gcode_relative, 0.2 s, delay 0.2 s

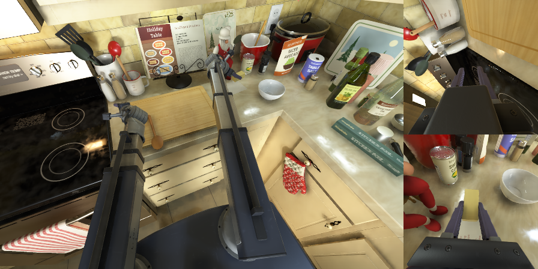R 765 -569 79, 11 -78 -61, -99 -15 0, 32. L 702 116 117, 81 38 -45, -53 12 -84, 32. Camera 30 -29 678, 55 -23 -80, -39 -92 0

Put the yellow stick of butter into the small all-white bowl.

T1 G91 G1 X-27.2 Y-32.0 Z10.0 A-2.6 B-0.8 C4.6 S29.8
T2 G91 G1 X-1.4 Y-12.2 Z-4.2 A-7.4 B-1.8 C2.4 S31.9
